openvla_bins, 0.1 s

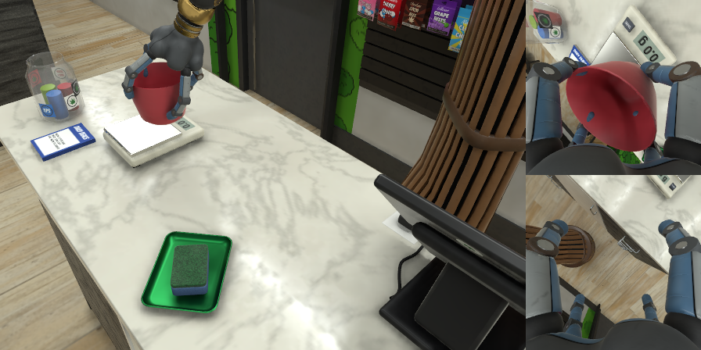R 35 -599 1232, -4 93 35, -63 -30 72, 195, tips 0 -110 179, 109 0 179, 0 109 179, -109 0 179. L -255 -202 1025, -49 64 60, 69 -14 71, 128, tips 0 76 179, 73 2 179, -1 -72 179, -73 1 179. Camera 668, 0 -77 -64

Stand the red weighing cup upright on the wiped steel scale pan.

128 128 128 128 128 128 255 128 128 128 128 128 128 128 128 128 128 128 128 114 129 134 128 128 128 147 128 128 128 128 128 128 128 128 128 128 128 128
